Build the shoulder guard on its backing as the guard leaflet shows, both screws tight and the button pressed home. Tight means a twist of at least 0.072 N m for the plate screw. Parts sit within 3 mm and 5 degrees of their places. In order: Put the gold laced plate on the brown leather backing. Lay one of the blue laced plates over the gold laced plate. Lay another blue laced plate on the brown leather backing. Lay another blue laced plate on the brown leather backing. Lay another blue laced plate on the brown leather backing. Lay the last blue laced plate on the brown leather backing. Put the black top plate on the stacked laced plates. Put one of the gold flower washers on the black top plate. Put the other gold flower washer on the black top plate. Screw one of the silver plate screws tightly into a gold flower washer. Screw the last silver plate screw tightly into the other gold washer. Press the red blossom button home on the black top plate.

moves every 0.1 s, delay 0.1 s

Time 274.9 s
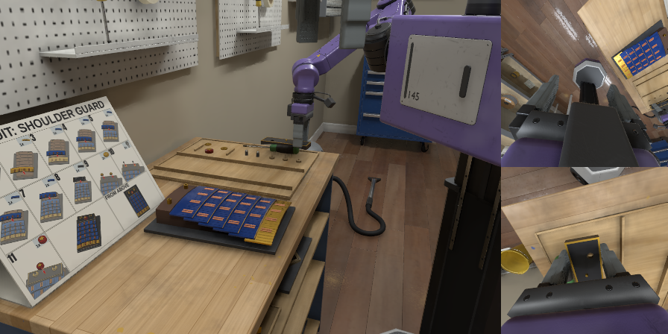C522 R542600556499600494462494408058e611499575 L526512380500600499464501593094e610455381

R499495498
R500498499501500500500
hold
hold
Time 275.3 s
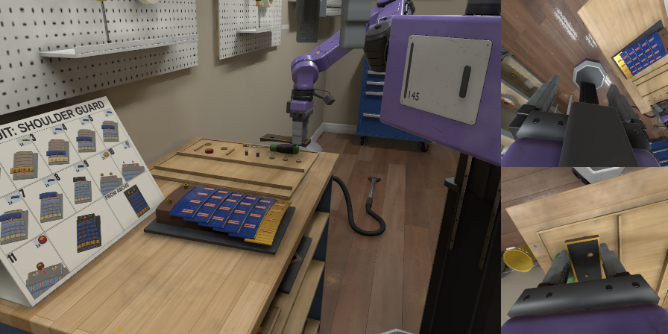C522 R541598555499600496461496408058e611498575 L526512380500600499464500593094e610455381

hold
R495498493500503500500
R489496486500507500500
R482493475500512499500
R477491469501516499500
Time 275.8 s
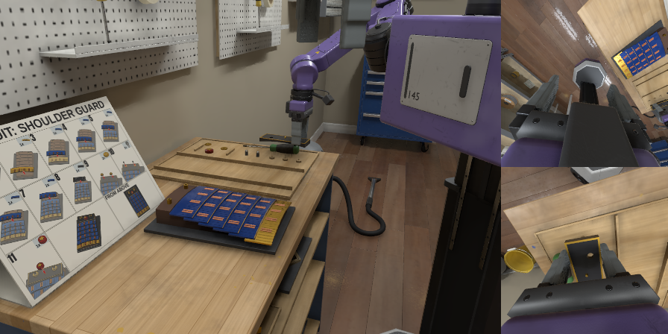C522 R540598553499600497458497409058e610499576 L526512380500600499464500593094e610455381

R474491464501518499500
R473491462501519500500
R472491461500519500500
R472492460500519500500
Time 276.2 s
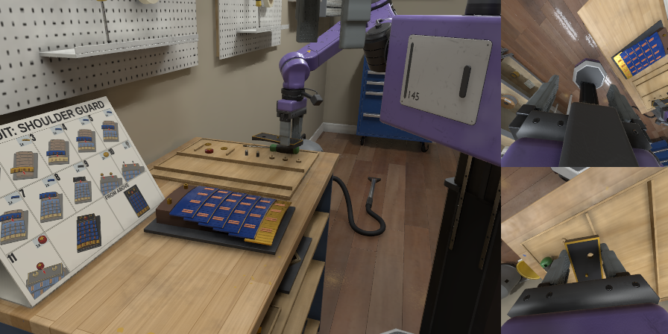C522 R531595541500600498440498420058e598505581 L526512379500600499464500593094e610455381

R471492461500519500500
R471493462500519500500
R470494463500519500500
R471496463500519499500
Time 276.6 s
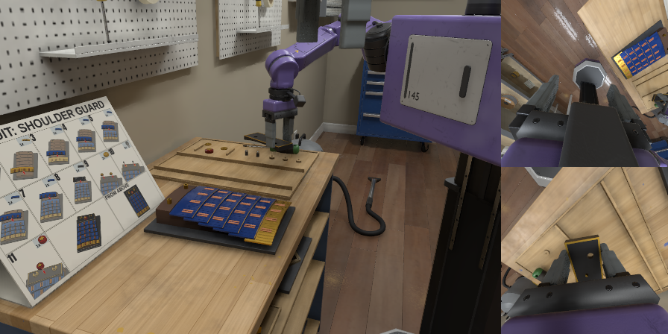C522 R522592527500600498422499437058e581513583 L526512380500600499464500593094e610455381

R471497463501518499500
R470498463501518500500
R470498463501516501500
R470499463500515501500
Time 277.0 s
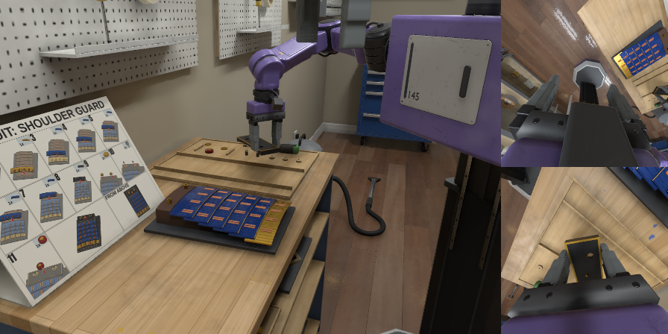C522 R511591514501600499410501456058e562521580 L526512380500600499464500593094e610455381

R469499463500513501500e457521476
R468500463499513500500
R468501462499513500500
R468501462500513501500
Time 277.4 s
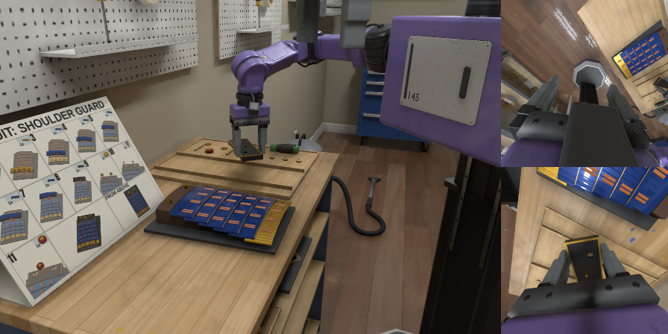C522 R500591501501600499404501473058e545528571 L526512380500600499464500593094e610455381

R469502462500513501500
R469502462500512501500e468515464
R468502462500513501500
R468502463500513501500
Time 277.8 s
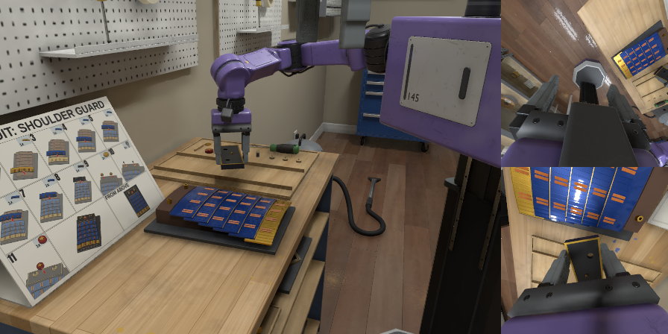C522 R489591487501600499401501489058e532533559 L526512379500600499464500593094e610455381

R467502464500513501500
R468502465500512501500
R468502466500512501500
R468502466500513501500
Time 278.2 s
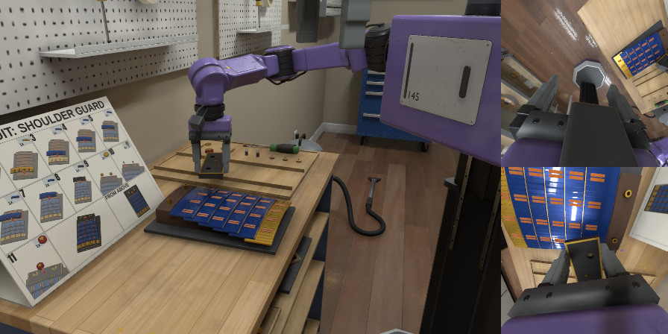C522 R478592474501600499400501505058e523537544 L526512379500600499464501593094e610455381

R468503468500513501500
R469505469500512501500
R471510473500510502500
R474515476500507502500e494509462
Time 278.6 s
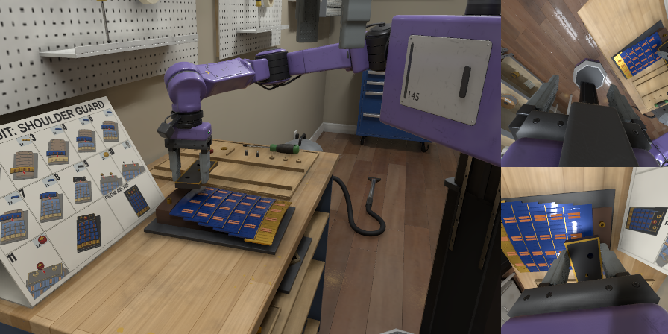C522 R467594462501600499402501521058e517538529 L526512379500600499464500593094e610455381

R479515482500505502500
R485512488500503501500
R492507494500502501500
hold
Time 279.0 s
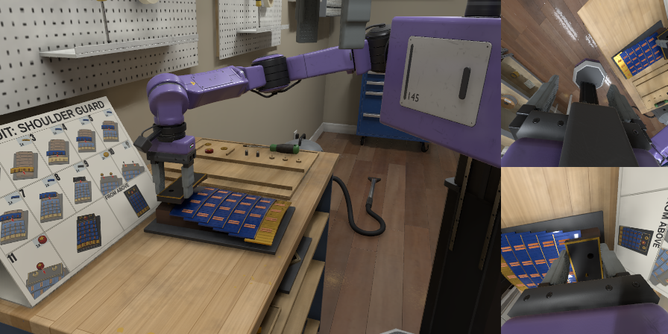C522 R459598454500600499404500529058e516540516 L526512379500600499464500593094e610455381

hold
hold
hold
hold
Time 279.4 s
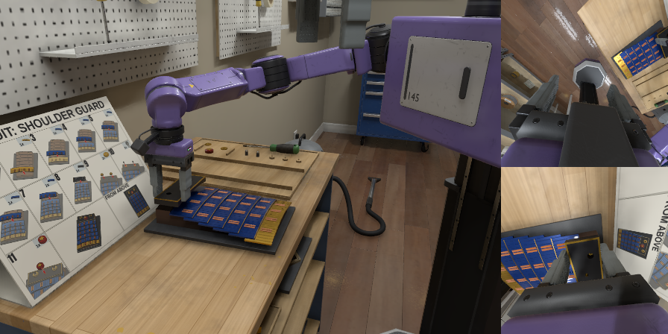C522 R459599454499600499404500529058e516540515 L526512379500600499464500593094e610455381

R499500501
R499501503
R499502503
R500503503
R500504501
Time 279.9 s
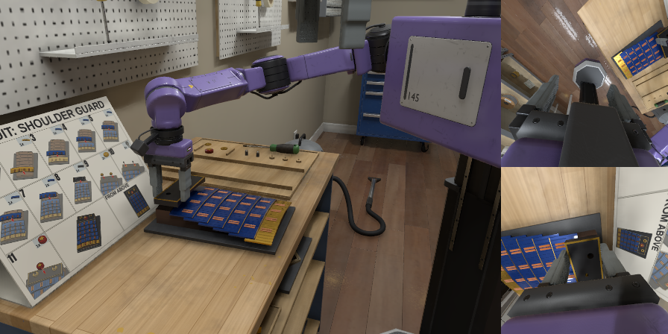C522 R458600455500600499404500529058e516541516 L526512379500600499464500593094e610455381

R500504500501500501500
R500504500
R500504500
R500506500
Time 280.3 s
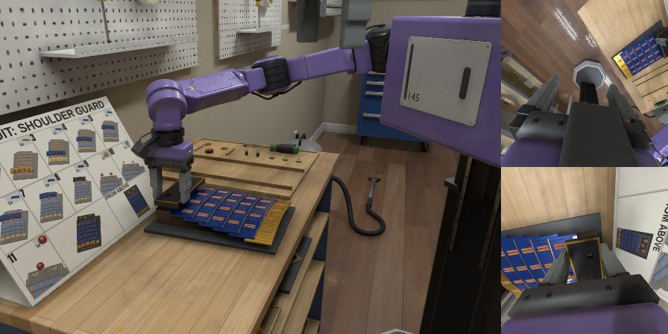C522 R458601455498600500404498529058e516541516 L526512379500600499464500593094e610455381

R500500500
hold
hold
hold
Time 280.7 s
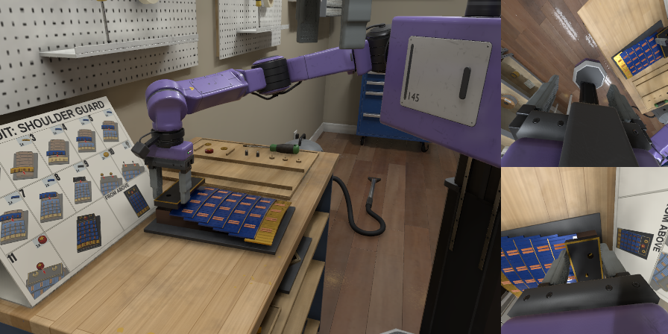C522 R458601455499600500404499529058e516541516 L526512379500600499464500593094e610455381

hold
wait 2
R501500500500500499500
hold
R501501500
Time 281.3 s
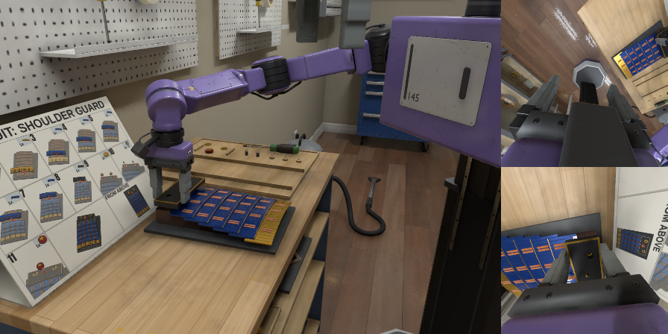C522 R458601455499600500404499529058e516541516 L526512379500600499464500593094e610455381

R501503500
R501504500
R501505500
R500500500
